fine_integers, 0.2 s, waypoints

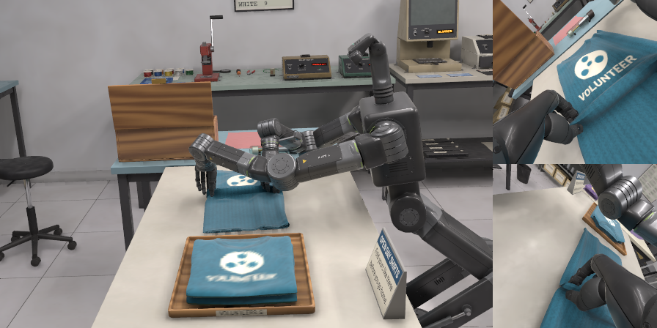R 418 -12 34, 0 0 -100, -11 99 0, 3, tips 16 32 125, 21 51 126, 8 50 126, -13 49 122, -28 49 109. L 646 13 34, 0 1 -100, -11 99 1, 3, tips 15 -37 125, 20 -55 126, 4 -54 126, -13 -47 122, -28 -49 109. Base. Camera 257 2055 783, 12 -95 -30, -99 -11 -4
41836,-1210,3446,1730,-31352,18,315,1576,3240,12478,2132,5062,12576,850,5049,12649,-1312,4893,12193,-2787,4919,10939,64643,1334,3381,-1763,31336,91,298,1542,-3662,12472,2015,-5510,12646,353,-5410,12574,-1258,-4723,12172,-2760,-4873,10935,0,0,0

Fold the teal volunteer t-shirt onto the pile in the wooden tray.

41776,-1193,5822,1733,-31356,24,0,1964,7122,10660,1911,2977,11552,465,3728,11939,-1275,4738,12121,-2779,4912,10938,64547,1272,5888,-1691,31342,27,0,1967,-7352,10562,1944,-3257,11619,463,-4298,11987,-1259,-4782,12174,-2751,-4869,10935,4,-3,1
